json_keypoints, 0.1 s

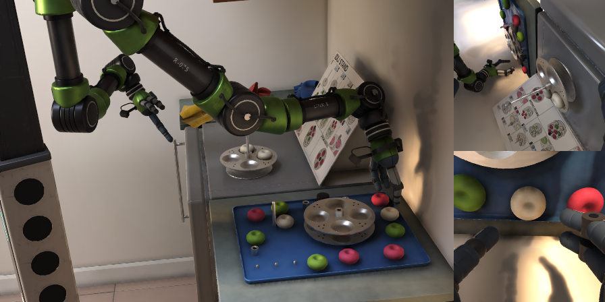R 693 -326 934, 17 -4 -98, 24 97 0, 55, tips 0 -37 146, 12 36 147, -12 36 147. L 345 298 986, 18 -92 -35, 30 39 -87, 126, tips 0 75 145, 12 -74 147, -12 -74 147. Base. Camera -230 -1378 1704, 38 82 -42, 89 -45 -7
{"right": {"points": [672.6, -321.1, 1052.0, 683.6, -362.6, 933.7, 701.9, -289.5, 933.8], "thumb": [0.0, -36.8, 145.6], "index": [11.5, 35.5, 146.6], "middle": [-11.5, 35.8, 146.8]}, "left": {"points": [323.6, 408.4, 1027.8, 367.0, 326.7, 922.1, 323.2, 269.6, 1049.3], "thumb": [0.0, 75.2, 145.4], "index": [11.5, -74.1, 146.5], "middle": [-11.5, -74.1, 146.5]}, "base": [0.0, 0.0, 0.000]}

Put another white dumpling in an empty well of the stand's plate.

{"right": {"points": [674.8, -325.6, 1022.0, 686.1, -367.6, 903.9, 704.6, -293.9, 903.8], "thumb": [0.0, -36.4, 145.7], "index": [11.5, 35.9, 146.7], "middle": [-11.5, 35.6, 146.8]}, "left": {"points": [323.6, 408.5, 1027.6, 367.1, 326.6, 922.1, 323.1, 269.7, 1049.3]}}
